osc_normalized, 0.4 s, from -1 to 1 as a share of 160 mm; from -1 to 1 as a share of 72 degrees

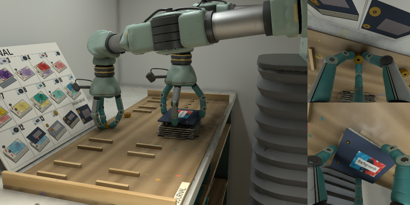R 427 13 64, 0 0 -100, 1 -100 0, 115, tips 0 -64 148, 57 32 147, -58 33 147. L 650 54 24, 0 0 -100, 72 -69 0, 20, tips 0 18 147, 16 -9 146, -15 -8 146. Base. Camera 201 937 325, 31 -92 -23, -95 -32 0

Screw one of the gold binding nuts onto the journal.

[-0.003, -0.004, -0.045, 0.000, 0.000, 0.000, -0.41, 0.000, 0.000, 0.000, 0.000, 0.000, 0.000, 0.000, 0.000, 0.000, 0.000, 0.000, 0.000, 0.000, 0.000, 0.000, 0.93, 0.000, 0.000, 0.000, 0.000, 0.000, 0.000, 0.000, 0.000, 0.000, 0.000, 0.000, 0.000]
